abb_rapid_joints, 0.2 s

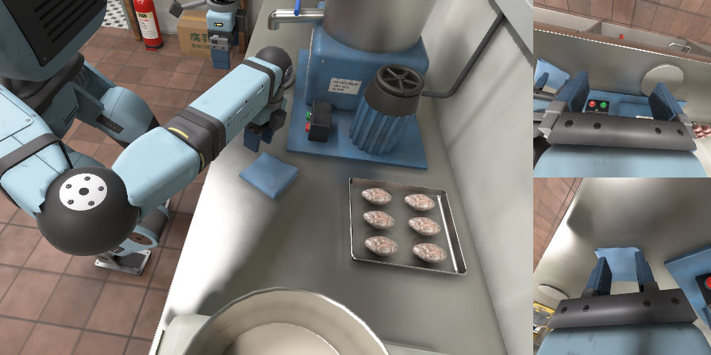R joints 73 28 -86 96 76 -99 98, 562 -134 67, -11 -19 -98, 49 84 -21, 38. L joints 74 23 -77 115 79 -102 89, 457 38 173, 0 0 -100, 0 100 0, 94. Torso joints 307. Camera 625 -619 576, -5 60 -80, 99 14 5
T_ROB_R: MoveAbsJ [72.9,28.0,-86.5,96.2,76.2,-99.4,98.4], vmax, fine, tool0;
T_ROB_R: g_MoveTo 38.3;
T_ROB_L: MoveAbsJ [74.3,22.9,-77.4,114.6,79.3,-101.6,89.0], vmax, fine, tool0;
T_ROB_L: g_MoveTo 94.0;
Set_torso [306.7];

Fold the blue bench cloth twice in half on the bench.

T_ROB_R: MoveAbsJ [72.0,24.9,-88.7,92.0,75.5,-98.8,97.9], vmax, fine, tool0;
T_ROB_R: g_MoveTo 34.3;
T_ROB_L: MoveAbsJ [74.2,22.8,-77.5,114.6,79.2,-101.6,89.0], vmax, fine, tool0;
Set_torso [307.6];
